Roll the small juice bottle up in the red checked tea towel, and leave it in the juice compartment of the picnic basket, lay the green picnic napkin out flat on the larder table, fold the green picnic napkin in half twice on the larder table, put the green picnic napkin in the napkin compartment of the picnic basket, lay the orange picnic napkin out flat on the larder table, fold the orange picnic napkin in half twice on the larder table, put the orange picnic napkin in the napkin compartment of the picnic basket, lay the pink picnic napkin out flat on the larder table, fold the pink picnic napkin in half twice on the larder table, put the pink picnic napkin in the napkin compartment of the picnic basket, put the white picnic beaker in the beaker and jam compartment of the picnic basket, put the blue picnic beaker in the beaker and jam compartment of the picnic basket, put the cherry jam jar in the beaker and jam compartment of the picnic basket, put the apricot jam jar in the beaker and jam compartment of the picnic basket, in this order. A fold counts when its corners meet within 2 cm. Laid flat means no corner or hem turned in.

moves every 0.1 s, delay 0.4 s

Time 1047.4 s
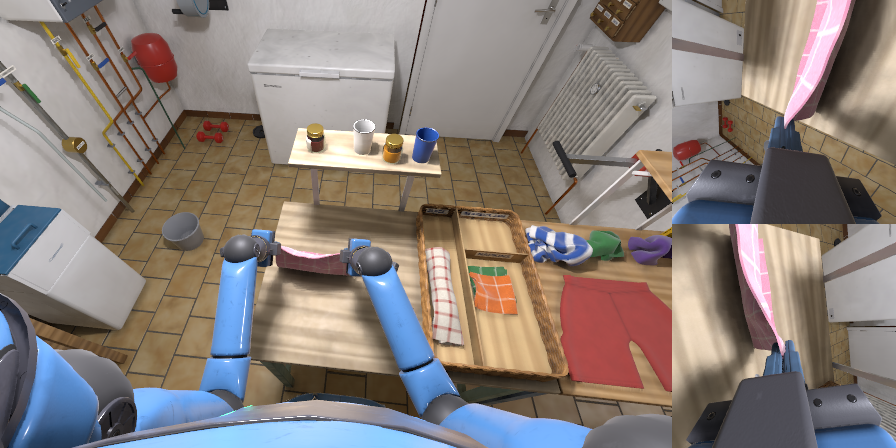C553 R510690364480579558509443581006e549651257 L455689371513582556491557419002e447652260 E506554

R498518482501500500500 L498518482501500500500
R498518481501500500500 L498518482501500500500
R498519480501500500500 L498519482502500499500
R498519481501500500500 L498518481
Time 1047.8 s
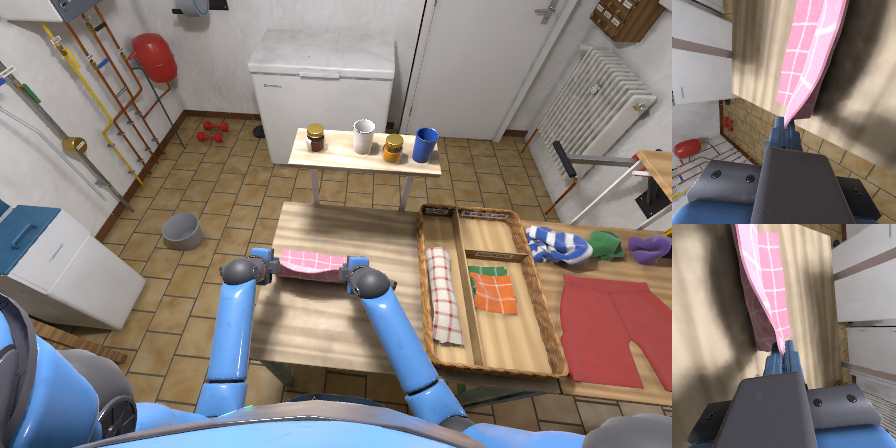C553 R509699355480577560509440580006e553653247 L454699362513580558491560420002e447652247 E506554

R499519482501500500500 L498518481501500500500
R499518483501500500500 L499518482
R498516484502500500500 L499517484501500500500
R498515484 L498516484
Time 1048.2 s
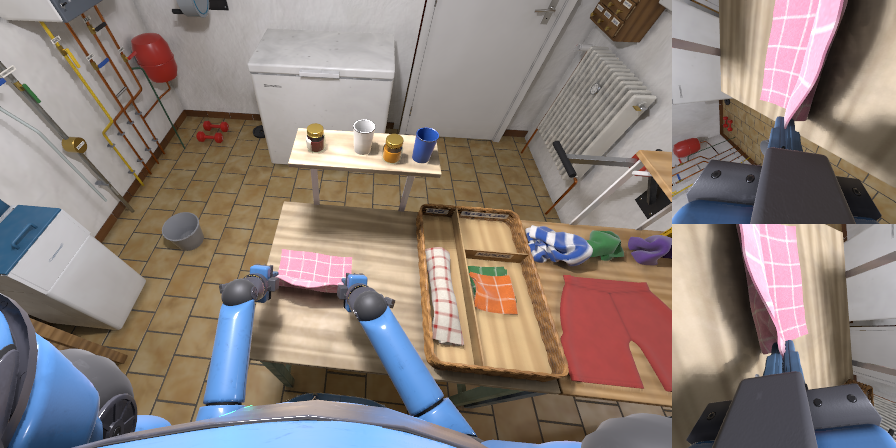C553 R508707348481576561509439579006e555653241 L453706354514579560492561421002e448652241 E506554

R498514484 L498514485501500500500
R498512486 L498512486
R498510488 L499510487
R499509488 L499509488
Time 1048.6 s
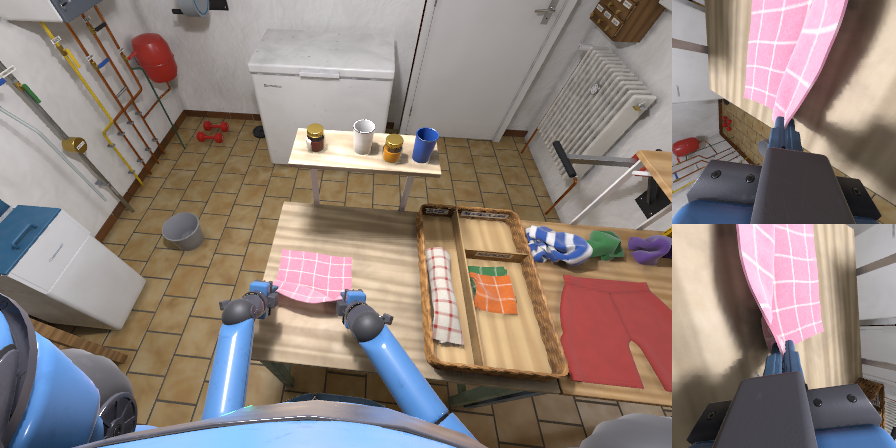C553 R507715341481575563509437577006e558652237 L452714347514578561492562422002e448650234 E506554

R500509489 L499508489
R500507491 L500506491
R499505493 L500505493
L500503497
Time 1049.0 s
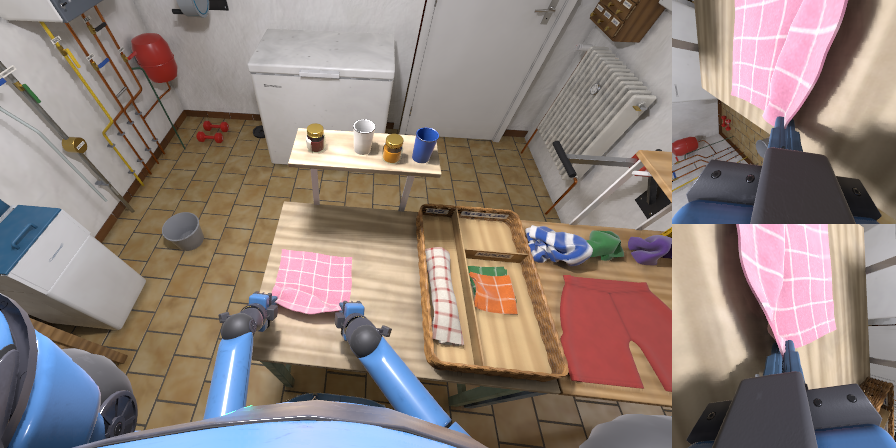C553 R506720335481575563509437577006e560652234 L452719341514578562492563423002e449649229 E506554

R500501499 L500501499
hold
hold
hold
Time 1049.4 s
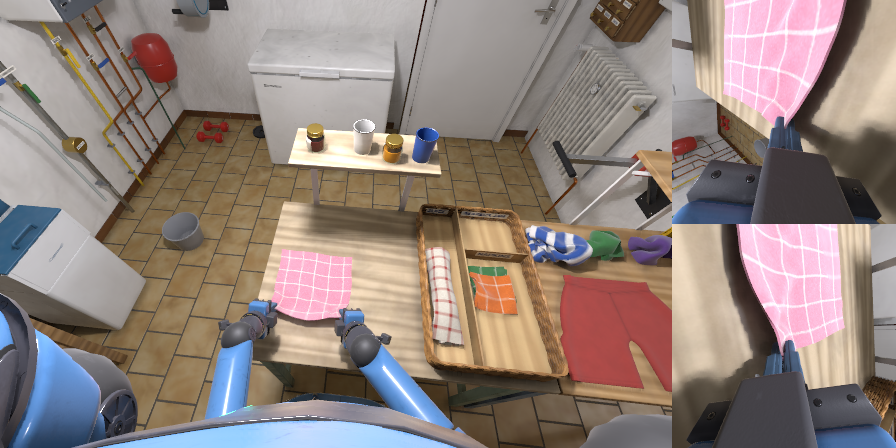C553 R506723331481575563509437577006e562652233 L451722337514578562492563423002e450648227 E506554

hold
hold
hold
hold
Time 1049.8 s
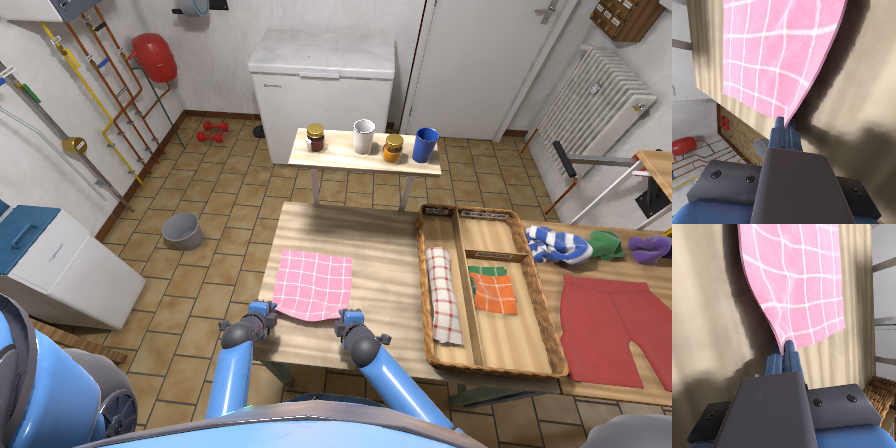C553 R506723331481575563509437577006e562652232 L451722337514578562492563423002e450648226 E506554

hold
hold
hold
hold
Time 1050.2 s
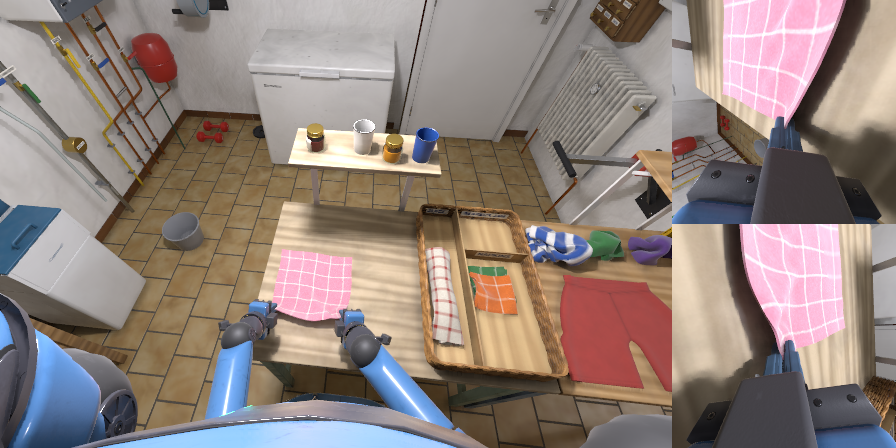C553 R506723331481575563509437577006e562652232 L451722337514578562492563423002e450648226 E506554

hold
hold
hold
hold
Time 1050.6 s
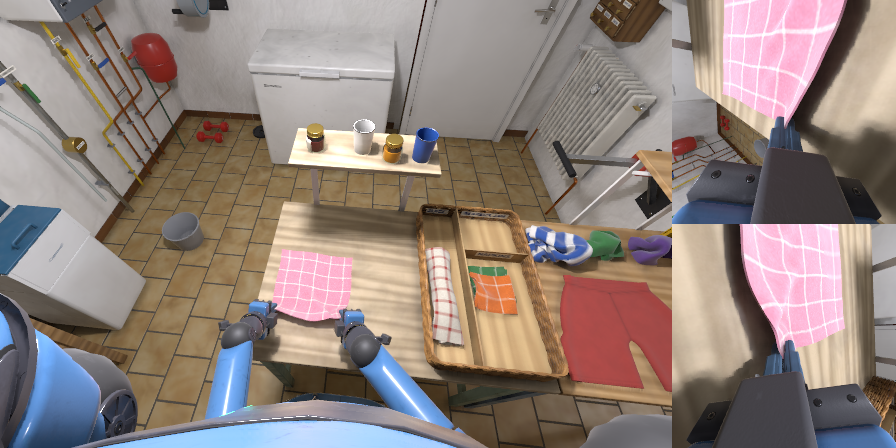C553 R506723331481575563509437577006e562652232 L451722337514578562492563423002e450648226 E506554

hold
hold
hold
hold
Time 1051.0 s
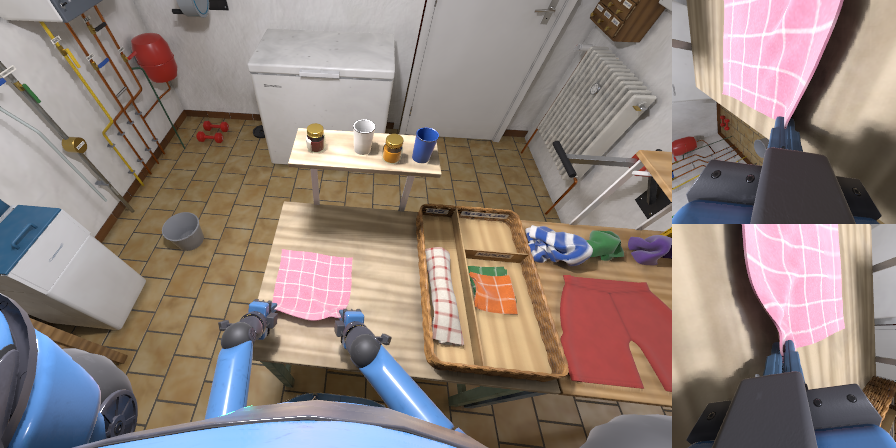C553 R506723331481575563509437577006e562652232 L451722337514578562492563423002e450648226 E506554

hold
hold
hold
hold
hold
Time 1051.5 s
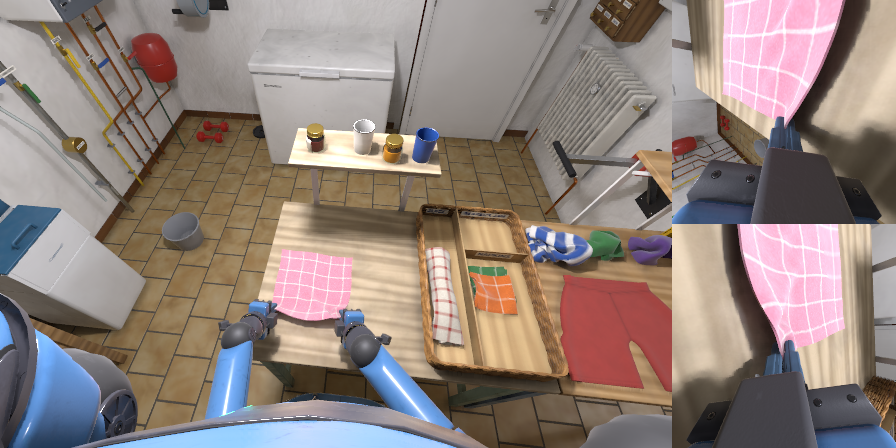C553 R506723331481575563509437577006e562652232 L451722337514578562492563423002e450648226 E506554

hold
hold
hold
hold
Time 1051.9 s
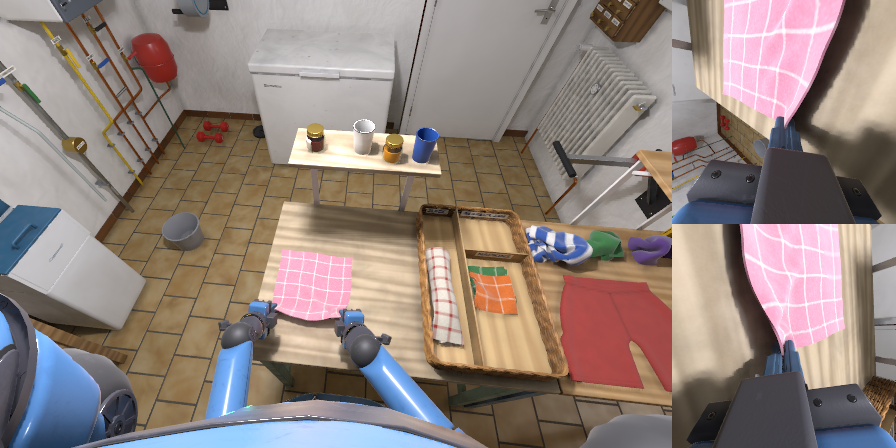C553 R506723331481575563509437577006e562652232 L451722337514578562492563423002e450648226 E506554

hold
hold
hold
hold
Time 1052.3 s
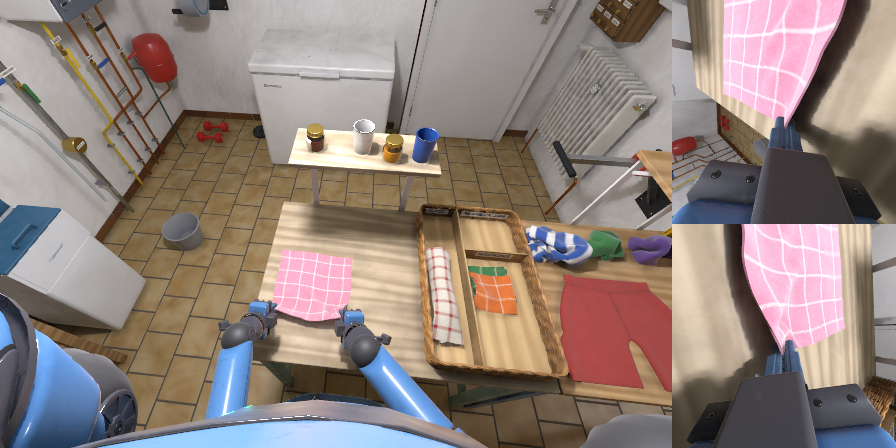C553 R506723331481575563509437577006e562652232 L451722337514578562492563423002e450648226 E506554

hold
hold
hold
hold
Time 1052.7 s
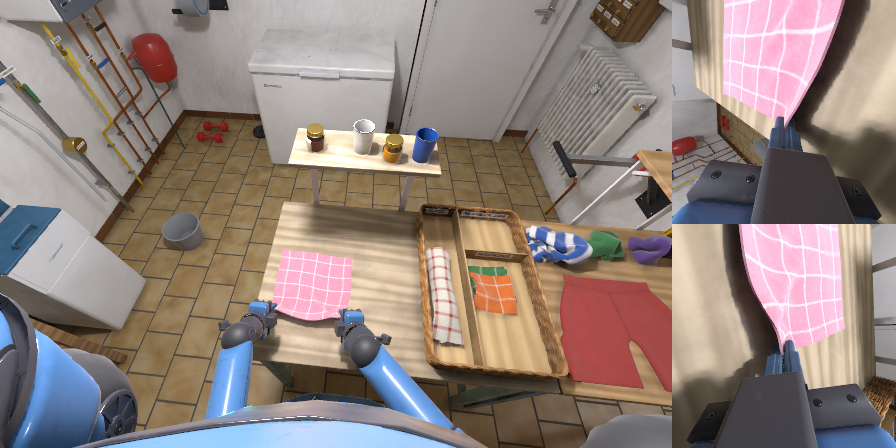C553 R506723331481575563509437577006e562652232 L451722337514578562492563423002e450648226 E506554

hold
hold
hold
hold
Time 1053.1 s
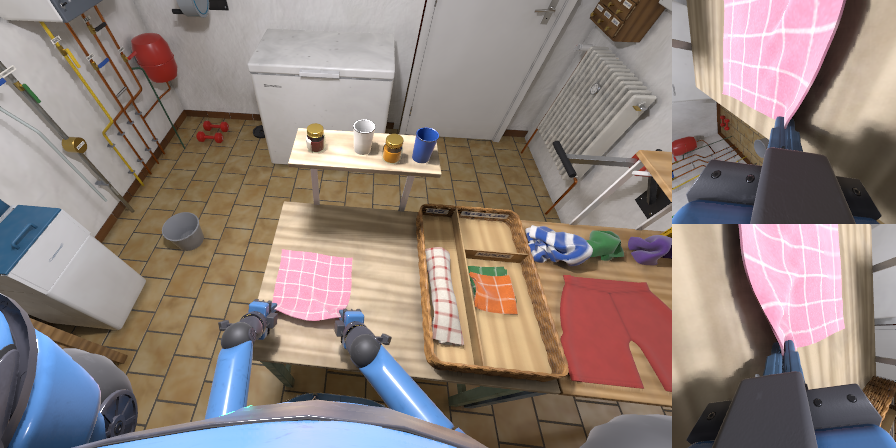C553 R506723331481575563509437577006e562652232 L451722337514578562492563423002e450648226 E506554

hold
hold
hold
hold
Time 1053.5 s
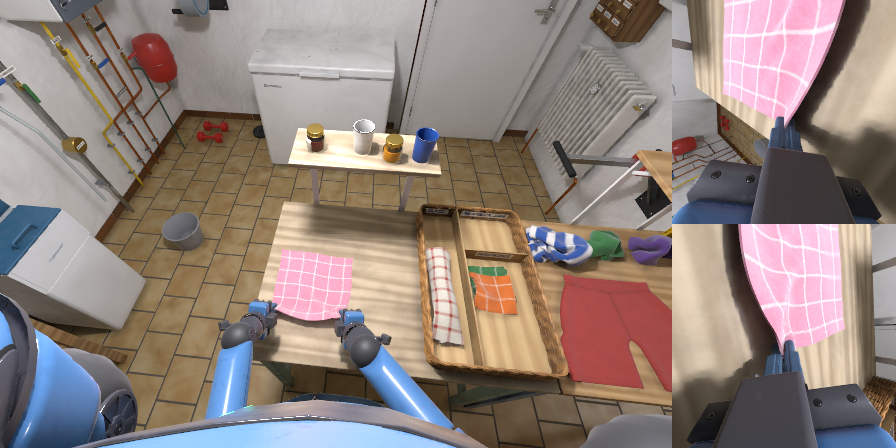C553 R506723331481575563509437577006e562652232 L451722337514578562492563423002e450648226 E506554

hold
hold
hold
hold
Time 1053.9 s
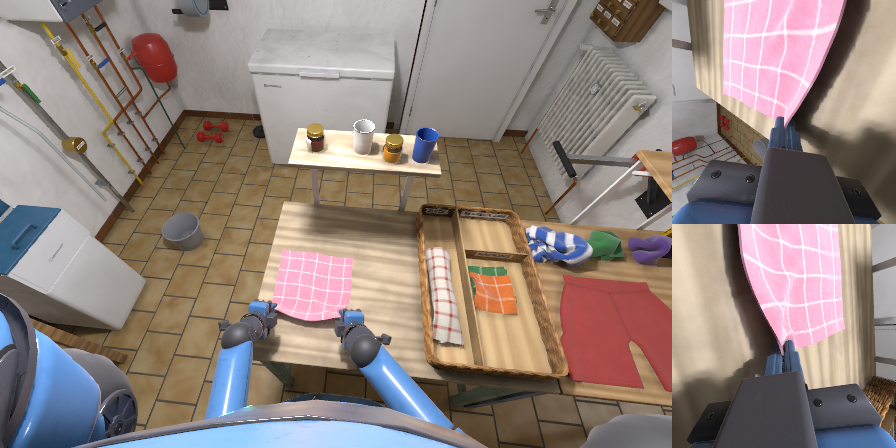C553 R506723331481575563509437577006e562652232 L451722337514578562492563423002e450648226 E506554

hold
hold
hold
hold
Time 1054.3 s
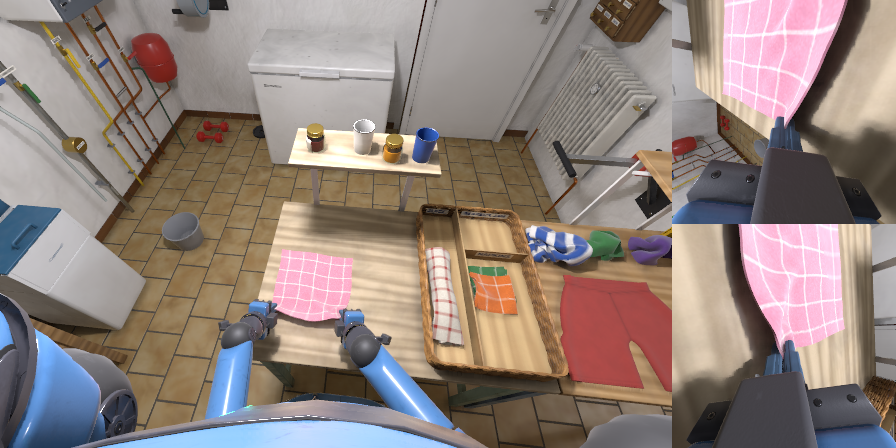C553 R506723331481575563509437577006e562652232 L451722337514578562492563423002e450648226 E506554

hold
hold
hold
hold
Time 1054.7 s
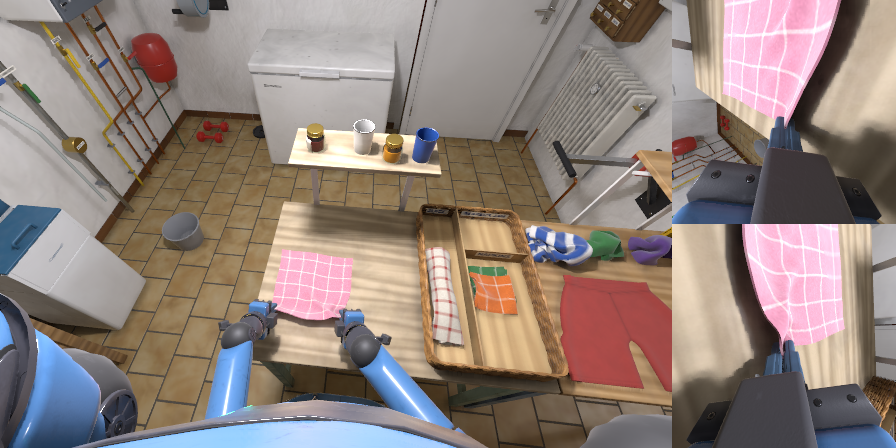C553 R506723331481575563509437577006e562652232 L451722337514578562492563423002e450648226 E506554

hold
hold
hold
hold
